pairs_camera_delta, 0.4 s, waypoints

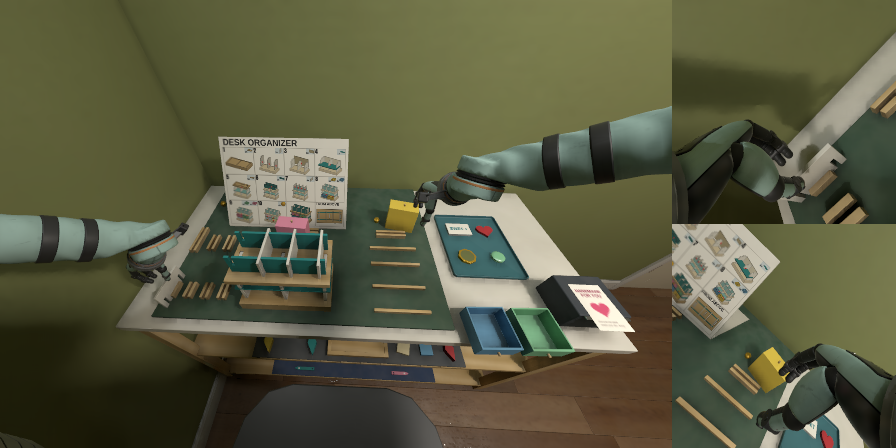R 211 -29 560, -8 67 73, 4 -73 68, 50, tips 13 8 105, 18 70 106, 3 70 106. L -462 139 585, 1 68 74, 100 2 -4, 25, tips 13 -20 104, 18 -58 105, 3 -58 105. Base. Camera 1413, 0 -68 -74

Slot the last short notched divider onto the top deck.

R: position x=+0 y=+0 z=+0 thumb thumb_x=+0 thumb_y=+0 thumb_z=+0 index index_x=+0 index_y=+0 index_z=+0 middle middle_x=+0 middle_y=+0 middle_z=+0 | L: position x=+0 y=+19 z=+25 thumb thumb_x=+0 thumb_y=+0 thumb_z=+0 index index_x=+0 index_y=-1 index_z=+0 middle middle_x=+0 middle_y=+0 middle_z=+0 | base forward=+0 left=+0 turn_left=+0.0
